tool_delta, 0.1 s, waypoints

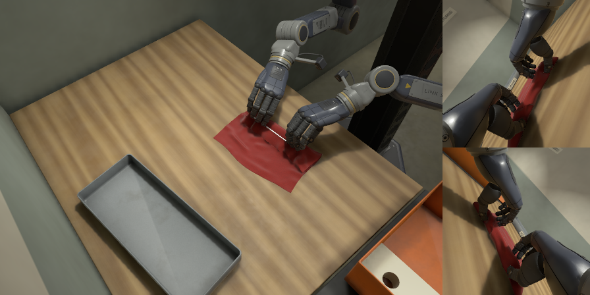R 79 725 617, -38 85 -37, -16 -45 -88, 24, tips 16 27 124, 21 68 126, 4 65 125, -12 60 121, -27 62 109. L 162 725 532, -39 85 -37, 89 45 11, 24, tips 16 -27 124, 21 -68 126, 4 -64 125, -12 -59 122, -28 -61 109. Base. Camera 1574, -4 81 58, 100 5 0

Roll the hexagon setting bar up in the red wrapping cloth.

R500500501500500500497t500501500i500496499m500500500r500500500l499501500 L499501501499500500496t499498500i500504499m500500500r500499500l500500500 B500500500
